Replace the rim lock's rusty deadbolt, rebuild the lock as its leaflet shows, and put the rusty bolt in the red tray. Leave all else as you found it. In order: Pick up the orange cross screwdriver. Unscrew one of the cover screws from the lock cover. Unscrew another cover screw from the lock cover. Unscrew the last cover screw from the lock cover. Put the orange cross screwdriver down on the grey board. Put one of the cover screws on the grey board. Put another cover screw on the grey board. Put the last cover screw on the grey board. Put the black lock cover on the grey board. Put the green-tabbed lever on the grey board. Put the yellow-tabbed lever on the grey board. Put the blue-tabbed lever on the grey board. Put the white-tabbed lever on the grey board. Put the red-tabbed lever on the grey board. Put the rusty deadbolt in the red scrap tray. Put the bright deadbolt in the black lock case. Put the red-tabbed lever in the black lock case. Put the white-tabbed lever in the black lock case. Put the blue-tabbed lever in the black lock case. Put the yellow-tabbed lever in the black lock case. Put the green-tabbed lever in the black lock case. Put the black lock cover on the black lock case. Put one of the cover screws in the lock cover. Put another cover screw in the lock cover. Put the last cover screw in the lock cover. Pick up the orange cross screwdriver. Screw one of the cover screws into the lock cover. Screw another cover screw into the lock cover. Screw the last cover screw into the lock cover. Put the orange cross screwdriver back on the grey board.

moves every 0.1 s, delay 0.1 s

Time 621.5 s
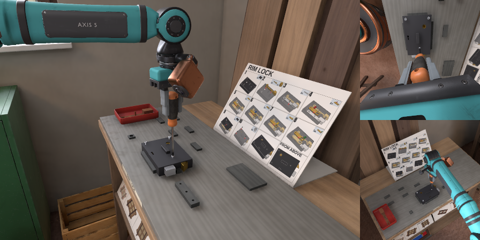C524 R494570421500600499584500554033

R500502500501539500500
R500502500501529500500
R499502500501520500500
hold
R499502500501505500500
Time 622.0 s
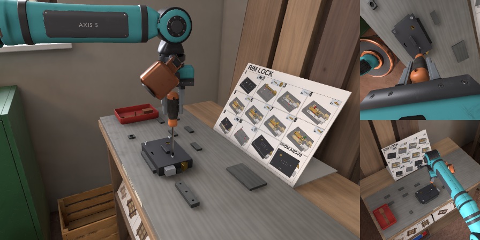C524 R494570421500600499600500509033

hold
hold
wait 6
R499499500
R499496500
R499494500
